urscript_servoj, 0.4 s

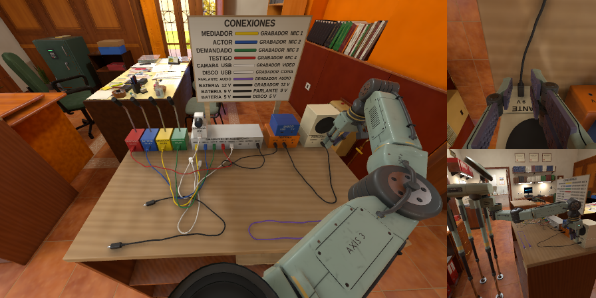R joints 65 97 -80 43 93 -91 -22, 777 -465 77, 22 2 -98, -3 100 1, 26. Torso joints 621. Base. Head 0 41. Camera 240 0 508, 75 0 -66, 0 -100 0
servoj([1.1349, 1.7006, -1.3956, 0.7555, 1.6296, -1.5848, -0.3896])
rq_move(199)
set_torso([0.621])
set_base([0.000, 0.000, 0.0000])
set_head([0.0009, 0.7192])

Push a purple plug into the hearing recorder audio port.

servoj([1.3165, 1.6948, -1.3845, 1.0879, 1.6210, -1.5807, -0.0395])
set_base([0.000, 0.000, 0.0001])
